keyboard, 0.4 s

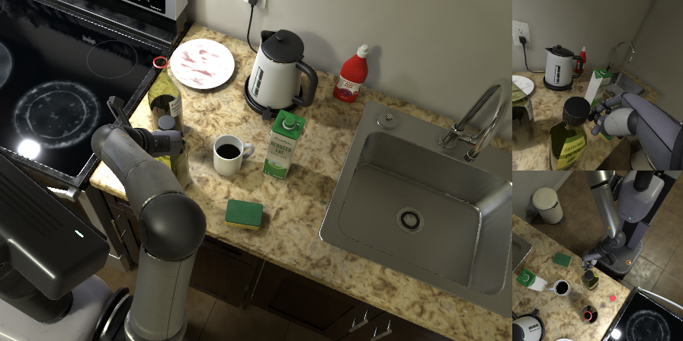R -105 915 555, -4 88 47, 100 0 9, 0, tips 14 52 97, 21 46 103, 4 32 99, -8 36 48. Camera 2091, 8 88 47, 100 -9 0

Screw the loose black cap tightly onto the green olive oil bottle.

> d1 r35 q4 z27 thumb -2 -35 8 index 1 20 4 middle 1 20 4 ring 0 -1 5
